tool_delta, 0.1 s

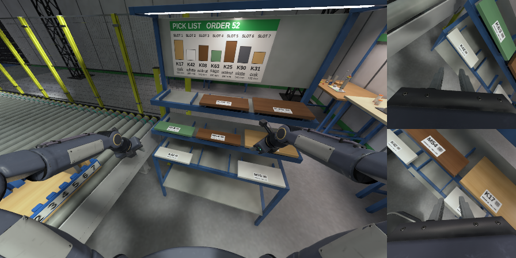R 321 477 475, -11 82 56, 84 -23 49, 34. L -288 510 471, 12 85 52, 84 -37 40, 34. Base. Head 0 37. Camera 837, 0 61 80, 100 0 0

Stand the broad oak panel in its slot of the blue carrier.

R486521518497508487500 L492501536491504485500 B500500500
